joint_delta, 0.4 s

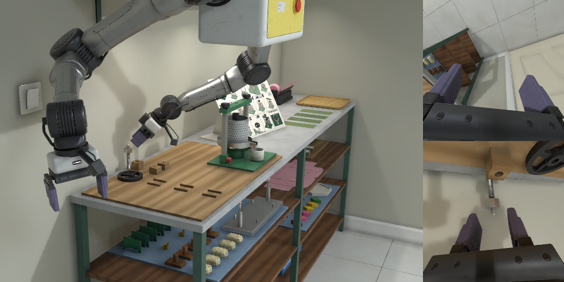R joints 21 34 -54 76 -148 23 11, 538 -224 116, 62 34 -71, -48 88 0, 44. L joints 62 3 123 115 125 80 18, 168 516 228, -3 -9 -100, 53 84 -9, 94. Torso joints 671. Base. Camera -572 1347 668, 44 -85 -28, -89 -46 2

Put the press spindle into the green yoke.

R539455448382560434455500 B500500500
